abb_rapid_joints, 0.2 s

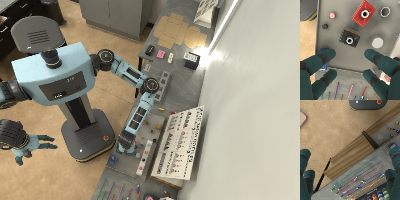R joints -19 131 45 122 132 -85 -38, 358 -203 399, 0 0 -100, 0 100 0, 112, tips 19 -66 131, 19 66 131, -19 66 131, -19 -66 131. L joints 71 40 -83 97 -106 87 108, 481 153 135, 1 0 -100, 62 78 1, 41, tips 19 29 131, 19 -29 131, -19 -29 131, -19 29 131. Torso joints 724. Base. Camera 711 15 1198, -37 35 -86, 51 85 13
T_ROB_R: MoveAbsJ [-19.2,130.5,44.8,121.8,132.0,-84.7,-37.6], vmax, fine, tool0;
T_ROB_R: g_MoveTo 111.7;
T_ROB_R: Set_thumb [18.6,-65.8,131.2];
T_ROB_R: Set_index [18.6,65.7,131.2];
T_ROB_R: Set_middle [-18.6,65.7,131.2];
T_ROB_R: Set_ring [-18.6,-65.7,131.2];
T_ROB_L: MoveAbsJ [70.9,39.8,-82.6,96.8,-105.6,86.7,108.2], vmax, fine, tool0;
T_ROB_L: g_MoveTo 41.2;
T_ROB_L: Set_thumb [18.6,28.6,130.8];
T_ROB_L: Set_index [18.6,-28.8,131.0];
T_ROB_L: Set_middle [-18.6,-28.8,131.0];
T_ROB_L: Set_ring [-18.6,29.0,131.3];
Set_torso [724.5];
Set_base [0.0,0.0,0.0];

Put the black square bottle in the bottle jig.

T_ROB_L: MoveAbsJ [68.3,42.0,-79.9,99.7,-106.8,87.8,140.8], vmax, fine, tool0;
T_ROB_L: g_MoveTo 41.5;
T_ROB_L: Set_index [18.6,-29.6,131.4];
T_ROB_L: Set_middle [-18.6,-29.5,131.4];
T_ROB_L: Set_ring [-18.6,29.3,131.3];
